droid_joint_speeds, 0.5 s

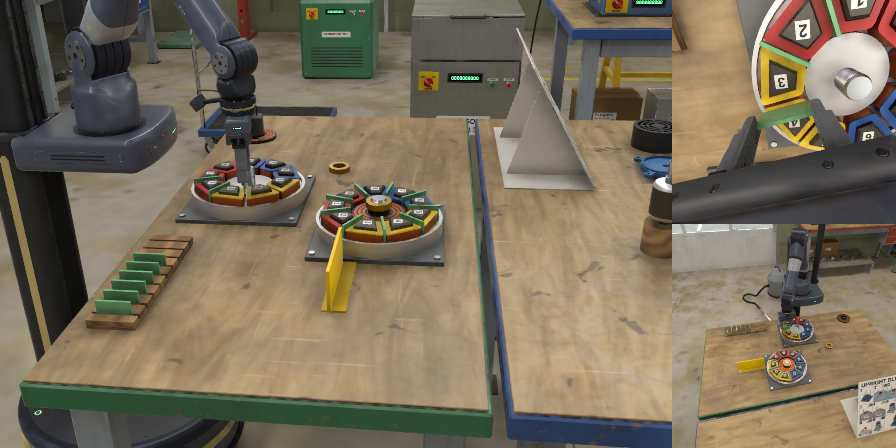R joints 29 40 98 0 42 141, 424 -200 101, 0 0 -100, -17 98 0, 57. Torso joints 590. Base. Camera 813 -1547 641, -14 89 -43, 99 14 -3

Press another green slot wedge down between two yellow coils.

[0.01, 0.05, 0.01, 0.00, -0.06, -0.01, 0.55, 0.000, 0.000, 0.000, 0.000]
